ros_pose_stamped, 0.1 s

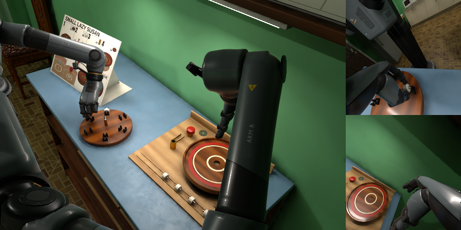R 556 -242 337, 0 0 -100, 100 0 0, 96, tips 17 -13 122, 29 106 123, 6 107 125, -18 107 121. L 375 321 59, -1 2 -100, 67 74 0, 7, tips 17 -30 123, 25 -62 125, 6 -45 64, -14 -42 57. Base. Camera 126 -526 776, 47 59 -65, 80 -60 4
right_pose: {position: {x: 0.5564, y: -0.2417, z: 0.3374}, orientation: {x: -0.707, y: -0.707, z: 0.000, w: 0.000}}
right_gripper: {position: 0.0960}
right_thumb: {thumb_x: 0.0168, thumb_y: -0.0126, thumb_z: 0.1220}
right_index: {index_x: 0.0291, index_y: 0.1060, index_z: 0.1235}
right_middle: {middle_x: 0.0056, middle_y: 0.1069, middle_z: 0.1246}
right_ring: {ring_x: -0.0180, ring_y: 0.1068, ring_z: 0.1211}
left_pose: {position: {x: 0.3752, y: 0.3211, z: 0.0595}, orientation: {x: -0.361, y: -0.933, z: -0.006, w: 0.010}}
left_gripper: {position: 0.0066}
left_thumb: {thumb_x: 0.0166, thumb_y: -0.0303, thumb_z: 0.1231}
left_index: {index_x: 0.0248, index_y: -0.0618, index_z: 0.1248}
left_middle: {middle_x: 0.0056, middle_y: -0.0451, middle_z: 0.0635}
left_ring: {ring_x: -0.0135, ring_y: -0.0424, ring_z: 0.0569}
base: {forward: 0.0000, left: 0.0000, turn_left: 0.000}

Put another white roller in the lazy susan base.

right_pose: {position: {x: 0.5566, y: -0.2417, z: 0.3373}, orientation: {x: -0.707, y: -0.707, z: 0.000, w: 0.000}}
left_pose: {position: {x: 0.3753, y: 0.3211, z: 0.0533}, orientation: {x: -0.356, y: -0.934, z: -0.007, w: 0.011}}
left_gripper: {position: 0.0000}
left_thumb: {thumb_x: 0.0204, thumb_y: -0.0454, thumb_z: 0.1184}
left_index: {index_x: 0.0239, index_y: -0.0472, index_z: 0.1197}
left_middle: {middle_x: 0.0056, middle_y: -0.0451, middle_z: 0.0634}
left_ring: {ring_x: -0.0134, ring_y: -0.0424, ring_z: 0.0568}
